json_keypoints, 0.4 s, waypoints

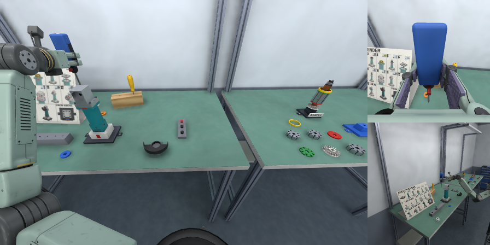R 731 538 345, 91 34 -22, 34 -94 -4, 41. Base. Head 9 39. Camera 241 13 482, 77 12 -63, 15 -99 0
{"arm": {"points": [621.6, 497.5, 371.9, 720.8, 567.1, 346.2, 741.7, 509.4, 343.8]}, "base": [0.0, 0.0, 0.000], "head": [0.149, 0.679]}

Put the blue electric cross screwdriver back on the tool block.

{"arm": {"points": [786.4, 474.5, 317.2, 865.4, 562.0, 282.8, 895.6, 519.8, 284.2]}, "base": [0.0, 0.1, 0.000]}
